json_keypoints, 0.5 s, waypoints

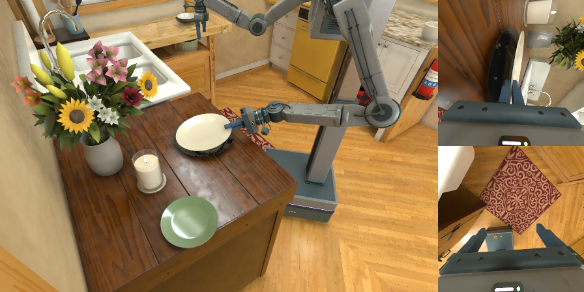R 726 -239 1084, 0 0 -100, 0 -100 0, 110. L 426 465 965, 90 25 -36, 35 8 93, 4. Camera 277 1290 1646, 16 -71 -68, -98 -22 -1
{"right": {"points": [725.7, -238.2, 1203.7, 725.5, -173.6, 1083.5, 725.6, -303.6, 1083.9]}, "left": {"points": [317.9, 434.8, 1007.2, 430.1, 465.8, 975.8, 421.8, 463.8, 953.3]}}

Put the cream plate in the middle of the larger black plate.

{"right": {"points": [724.5, -239.2, 1204.2, 724.5, -174.4, 1084.1, 724.6, -304.4, 1084.3]}, "left": {"points": [321.5, 433.7, 1001.8, 430.9, 463.8, 961.4, 422.9, 461.8, 943.2]}}
